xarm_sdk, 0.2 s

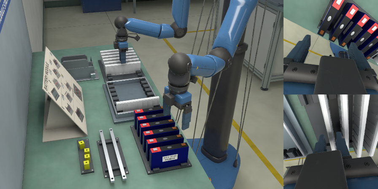R 353 -368 85, -1 0 -100, -35 -94 0, 28. L 574 359 198, 0 0 -100, 0 -100 0, 94. Base. Camera 1218 1067 895, -48 -70 -53, -82 57 0
right.set_servo_cartesian([353.5, -368.1, 84.9, 179.9, 0.4, -20.4])
right.set_gripper_position(249)
left.set_servo_cartesian([573.6, 359.1, 198.2, -180.0, 0.0, 0.0])
left.set_gripper_position(850)
base.move(0.0, 0.0, 0.0)

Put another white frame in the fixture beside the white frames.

right.set_servo_cartesian([353.7, -368.1, 60.6, 179.9, 0.4, -20.4])
left.set_servo_cartesian([573.7, 359.3, 198.1, -180.0, 0.0, 0.0])
